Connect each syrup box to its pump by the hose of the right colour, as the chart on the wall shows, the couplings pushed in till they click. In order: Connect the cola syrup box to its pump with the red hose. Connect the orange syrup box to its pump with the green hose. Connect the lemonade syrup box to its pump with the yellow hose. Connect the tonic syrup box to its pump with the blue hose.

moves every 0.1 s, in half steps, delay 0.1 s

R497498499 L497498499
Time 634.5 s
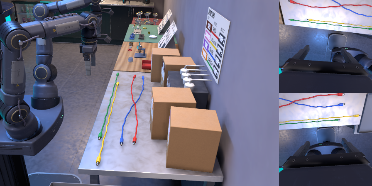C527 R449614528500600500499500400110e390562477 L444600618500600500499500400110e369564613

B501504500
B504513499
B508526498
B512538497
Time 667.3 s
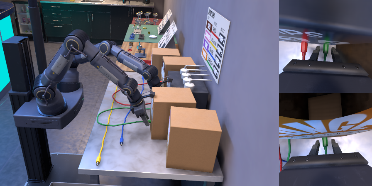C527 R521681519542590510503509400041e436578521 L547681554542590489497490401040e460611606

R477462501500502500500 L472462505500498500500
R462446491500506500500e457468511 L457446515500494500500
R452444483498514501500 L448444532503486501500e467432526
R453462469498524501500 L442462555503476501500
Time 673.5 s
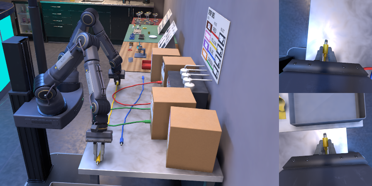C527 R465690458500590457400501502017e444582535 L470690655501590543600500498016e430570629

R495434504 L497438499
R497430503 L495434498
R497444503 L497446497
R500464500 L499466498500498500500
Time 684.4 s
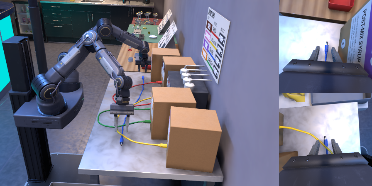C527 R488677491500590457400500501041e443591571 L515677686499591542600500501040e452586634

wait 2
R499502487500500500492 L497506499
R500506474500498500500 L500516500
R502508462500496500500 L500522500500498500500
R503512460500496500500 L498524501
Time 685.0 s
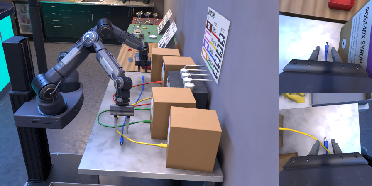C527 R488678488500590457400500501037e444591569 L515679686499591542600500501040e452587634

R501536461500496500500 L496532501
R501558465502496499500 L496536500500498500500
R500554478 L497530499
R499538492499498498500 L499518498
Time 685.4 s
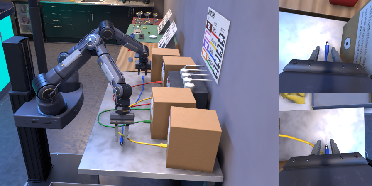C527 R489685481501590457400500498033e449593561 L515686686498590543600501503040e455590634

R496524501 L498510501
R497518503 L496506500
R496510512 L497506499
R497504525e499510524 L499508498
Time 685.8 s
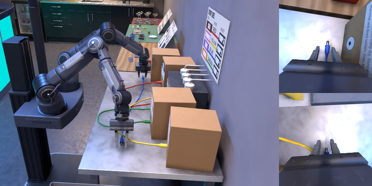C527 R489692480502590457400501497033e452596560 L515689686498590543600501503040e456592633

R497498531 L498508501
R497498531 L498508501
R495498530 L498506501
R495498530 L498504501
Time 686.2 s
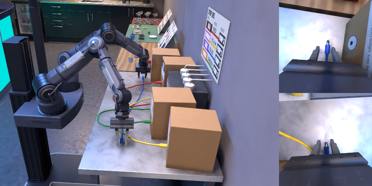C527 R489692486502590457400501497033e450597566 L515691686498591542600501503040e457593633

R495498530 L498504501
R496500527 L499506498
R498500516
R499500507
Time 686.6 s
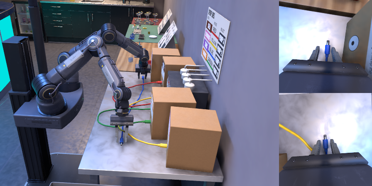C527 R489692492502590457400501497033e448596570 L515692686498591542600501503040e458594633

hold
hold
R497500499500500500467 L498498501500500500460
hold
hold
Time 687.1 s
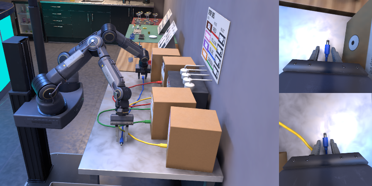C527 R489692493502590457400501497033e448597570 L515692686498591542600501503040e458594633

L497498499
hold
hold
hold
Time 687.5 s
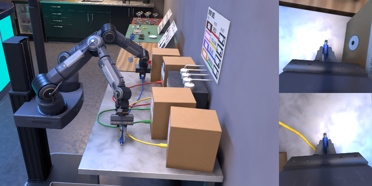C527 R489692493502590457400501497017e448597570 L515692686498591542600501503017e458594633

hold
R498496501 L497496499
R498482501 L495484498
R498466501 L491468499
R499446503 L486446497
R498432505 L485430495
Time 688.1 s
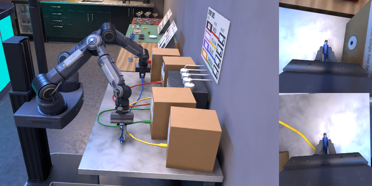C527 R489689493502590457400501497017e447595571 L514689686498590543600501503016e456592633

R498438505 L485436495
R499456503 L488456496
R500476500 L493476499
hold
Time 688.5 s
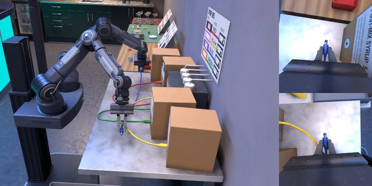C527 R489676494502590457400501497017e441590572 L512677685498591542600500503016e450584633

hold
hold
R480492504503496507500 L475492497498506505500
R460484507503490514500 L449484497496512512500
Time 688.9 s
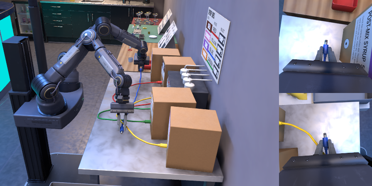C527 R489676494501590457400500497017e441590572 L511676686498591542600501503016e450584633

R444474510506484519500 L426474497495516519500
R434470513508482525500e468474502 L409470500495520526500
R430468513507480529500 L402468496494522528500
R423468513507478529500 L395466497493522531500
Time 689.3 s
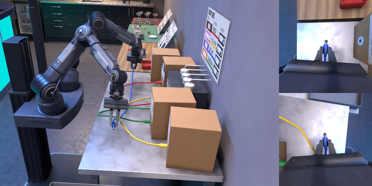C527 R477671496492592461402485485017e435584572 L495671685490591540598516489016e441577635

R423466512507478529500 L393466497493522531500
R423464513508478531500 L392466500493524531500
R424464515508478531500 L395466501493524531500
R430468519507478529500 L404466502492524529500
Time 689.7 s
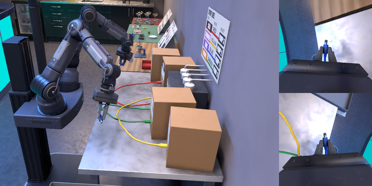C527 R461664500479591464412466467017e426578572 L473664686477589539589536471016e427568640

R440468533509476527500 L413468503491526527500
R451470550511474522500 L429470505489528522500
R468472571515472516500 L449470507485530517500
R484476590517470510500e432484512 L469472508481532512500
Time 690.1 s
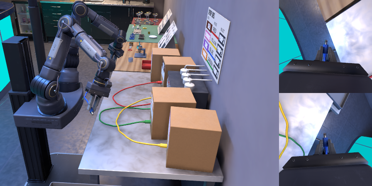C527 R449657508470589465427455449017e414573573 L456658687470587538574547451016e413563648

R499480604519470505500e435488511 L488478509481532506500
R508482611520472501500 L502480510481530501500
R516482610521474498500 L511482511480530499500
R526482613521474498500 L519484510480530499500
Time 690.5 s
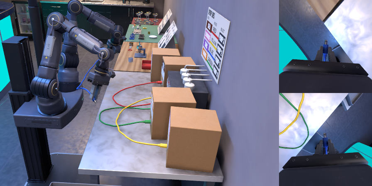C527 R451652534475593472443463427017e398569576 L455653690475592531556540427017e402563659

R537488608518474497500 L525488509481528497500
R546496604517474493500e501506513 L532492509484528493500
R557500600516476491500 L538496509486526493500
R566502594513478490500 L541500505486526493500
